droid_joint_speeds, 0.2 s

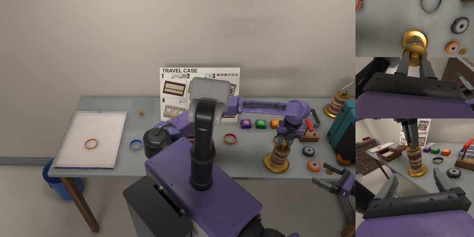R joints 82 45 73 60 152 92 -138, 583 -179 877, -8 97 -21, 100 8 0, 94. L joints 88 9 99 65 -55 -120 -46, 572 3 907, 0 0 -100, 61 -79 0, 29. Torso joints 670. Base. Camera -267 -295 1858, 44 55 -71, 76 -64 -2

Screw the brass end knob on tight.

[0.00, 0.01, 0.00, 0.02, 0.00, -0.01, 0.00, 0.00, -0.03, -0.01, 0.04, 0.00, -0.01, -0.05, -0.49, 0.71, 0.001, 0.000, 0.000, 0.00]
